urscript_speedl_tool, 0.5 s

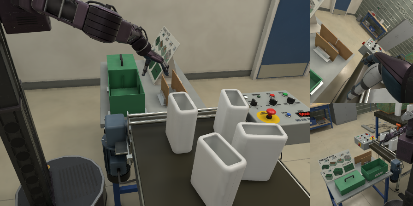R 14 440 928, 0 100 0, 97 0 26, 81, tips 13 -10 103, 18 89 104, 3 90 105, -11 90 102, -24 88 86. Base. Camera 621, 2 54 84, 100 -3 0

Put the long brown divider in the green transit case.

speedl(in_tool([0.001, 0.000, 0.090, 0.00, 0.00, 0.00]), a=5)
rq_move(0)
set_thumb([0.000, 0.000, 0.000])
set_index([0.000, 0.000, 0.000])
set_middle([0.000, 0.000, 0.000])
set_ring([0.000, 0.000, 0.000])
set_little([0.000, 0.000, 0.000])
set_base([0.000, 0.000, 0.000])
